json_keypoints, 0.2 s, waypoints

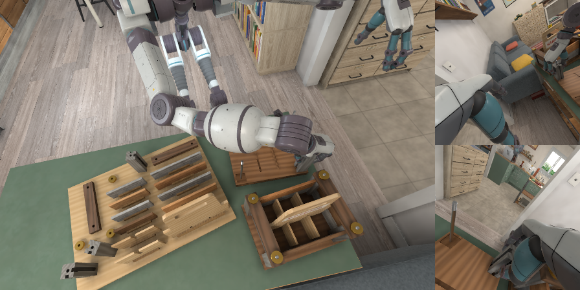R 869 205 844, 0 -1 -100, 16 99 -1, 28, tips 22 32 153, 34 81 154, 10 81 154. L 679 498 1047, 0 1 -100, -100 -1 0, 119, tips 21 14 152, 30 -130 154, 6 -130 154. Camera 1089 -154 1523, -49 11 -86, 34 94 -7
{"right": {"points": [869.7, 206.4, 963.6, 865.4, 181.3, 843.9, 873.1, 228.5, 843.2], "thumb": [22.3, 32.5, 153.0], "index": [33.8, 81.0, 154.3], "middle": [9.6, 80.6, 153.9]}, "left": {"points": [678.5, 497.3, 1166.6, 609.2, 497.9, 1046.5, 748.2, 498.7, 1046.7], "thumb": [21.4, 13.5, 151.9], "index": [29.9, -129.6, 153.6], "middle": [5.8, -130.1, 154.5]}}

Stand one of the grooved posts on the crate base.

{"right": {"points": [871.9, 207.1, 963.1, 869.6, 190.3, 843.1, 875.0, 223.0, 843.0], "thumb": [25.6, 65.9, 141.9], "index": [31.8, 64.2, 149.4], "middle": [7.8, 66.2, 147.8]}, "left": {"points": [679.2, 497.8, 1166.0, 609.8, 498.2, 1045.9, 748.8, 499.1, 1046.0]}}
